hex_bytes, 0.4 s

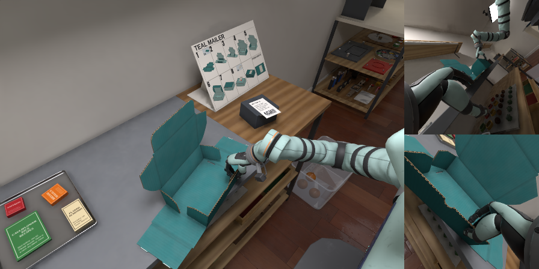R 104 672 519, 2 100 -1, -86 2 52, 3, tips 12 31 103, 17 49 103, 1 46 104. L -110 744 206, 26 68 69, -25 74 -63, 58, tips 13 -4 105, 17 -75 106, 3 -74 105. Base. Camera 1575, 0 68 73, 100 0 0

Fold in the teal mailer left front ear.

8018017C87EF8097F7FFF8008008008008008008008008007DD7FC7E48027F980846C800800800800800800800800800800800800
